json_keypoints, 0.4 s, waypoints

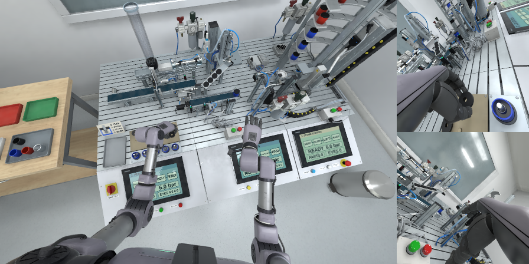R 523 -217 210, 56 -21 -80, 82 -2 57, 96, tips 15 -12 123, 26 105 124, 5 106 125, -16 106 122, -40 102 103. L 494 203 80, 3 -2 -100, -81 58 -3, 32, tips 15 -23 124, 23 -70 125, 5 -70 125, -12 -42 56, -27 -39 52. Base. Camera 216 6 886, 36 4 -93, 11 -99 0
{"right": {"points": [456.3, -191.7, 306.7, 475.8, -215.8, 177.0, 570.8, -217.7, 243.6], "thumb": [15.0, -12.0, 123.1], "index": [25.9, 105.4, 124.4], "middle": [5.0, 106.2, 125.3], "ring": [-16.1, 106.2, 121.7], "little": [-39.7, 102.0, 103.2]}, "left": {"points": [490.4, 205.3, 200.1, 472.9, 218.4, 79.3, 515.0, 188.4, 81.1], "thumb": [14.8, -23.1, 124.2], "index": [22.5, -69.9, 125.0], "middle": [5.0, -69.6, 125.0], "ring": [-11.7, -41.7, 56.3], "little": [-27.4, -38.8, 51.8]}, "base": [0.0, 0.0, 0.000]}

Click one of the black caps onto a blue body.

{"right": {"points": [456.8, -191.4, 307.1, 475.6, -215.8, 177.4, 571.0, -217.6, 243.5]}, "left": {"points": [434.6, 184.8, 197.9, 422.4, 193.8, 77.4, 452.6, 171.7, 78.5], "thumb": [16.8, -37.1, 121.2], "index": [21.5, -62.9, 124.0], "middle": [5.0, -63.6, 123.0], "ring": [-11.7, -42.7, 55.3], "little": [-27.5, -40.1, 50.6]}, "base": [0.1, -0.1, 0.000]}
